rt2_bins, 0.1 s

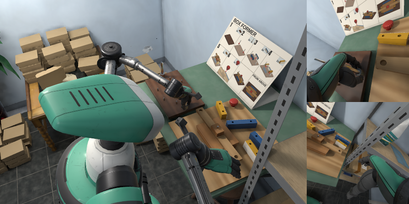R 381 -104 1006, 0 0 -100, 100 0 0, 96, tips 15 -12 123, 21 106 124, 4 106 125, -13 107 122, -28 104 102. L 422 346 846, 0 0 -100, -62 -79 0, 21, tips 15 -29 124, 23 -65 125, 7 -65 126, -10 -40 66, -22 -39 60. Base. Camera 165 -477 1743, 9 70 -71, 98 -20 -8

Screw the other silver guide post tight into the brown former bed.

0 128 128 128 128 128 128 0 128 128 128 128 128 128 128 128 128 128 128 128 128 128 128 128 128 128 128 128 129 246 129 118 125 128 134 126 128 133 126 128 128 127 129 128 127 128 128 128
